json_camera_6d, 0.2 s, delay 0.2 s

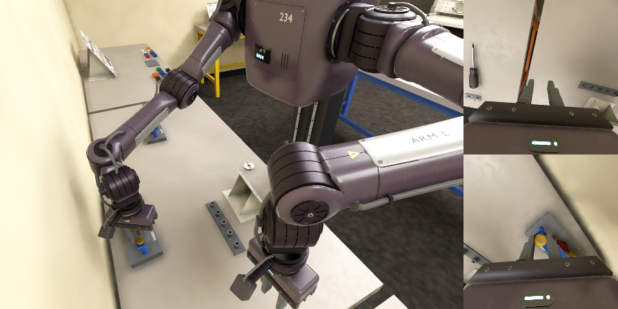R -251 231 714, 0 80 61, -99 -7 10, 24. L 77 255 474, -1 80 60, -60 -48 63, 28. Base. Camera 699, 0 -80 -60
{"right": {"position": [-0.251, 0.231, 0.714], "rotation": [-0.120, 0.601, -0.790, -0.993, -0.070, 0.098], "gripper": 0.024}, "left": {"position": [0.077, 0.255, 0.474], "rotation": [-0.796, 0.358, -0.487, -0.605, -0.481, 0.635], "gripper": 0.028}, "base": [0.000, 0.000, 0.000]}

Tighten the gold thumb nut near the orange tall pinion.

{"right": {"position": [-0.251, 0.231, 0.714], "rotation": [-0.370, 0.562, -0.740, -0.929, -0.226, 0.292], "gripper": 0.000}, "left": {"position": [0.077, 0.255, 0.474], "rotation": [-0.796, 0.358, -0.487, -0.605, -0.480, 0.635], "gripper": 0.028}, "base": [0.000, 0.000, 0.000]}
